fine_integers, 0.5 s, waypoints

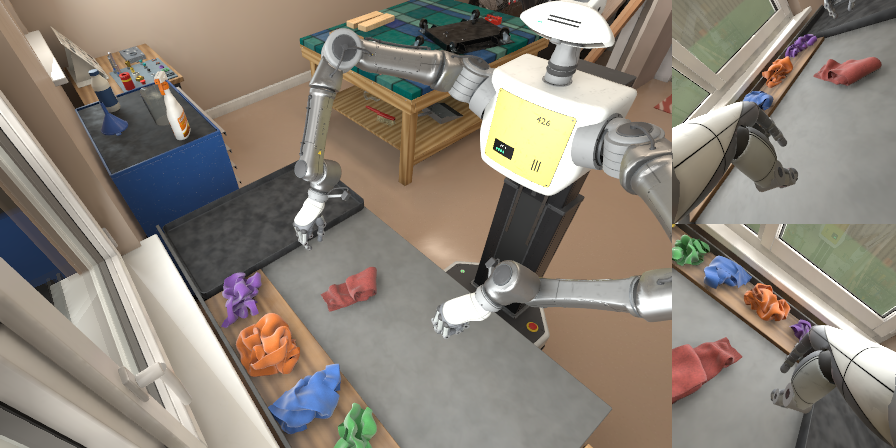R 649 -296 134, -3 8 -100, 99 13 -2, 17, tips 15 28 134, 16 74 135, 7 48 81, -11 44 72. L 541 174 132, 0 0 -100, -87 50 1, 23, tips 14 -23 134, 17 -79 136, 7 -47 80, -11 -44 72. Base. Camera 1027 449 1061, -37 -59 -72, -81 59 -7
64903,-29605,13373,-20173,-23082,-530,1664,1478,2767,13429,1635,7350,13543,705,4751,8061,-1088,4353,7156,54116,17446,13205,15770,-27148,-78,2338,1407,-2322,13418,1668,-7874,13585,677,-4688,8013,-1084,-4372,7159,0,0,0

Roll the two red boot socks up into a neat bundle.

68352,-18010,7667,-22545,-20707,1010,1693,1483,2813,13462,1671,7340,13570,700,4746,8064,-1086,4353,7166,54186,17543,13145,15765,-27140,-65,2356,1435,-2300,13421,1659,-7876,13586,646,-4703,8056,-1134,-4366,7105,0,1,-5
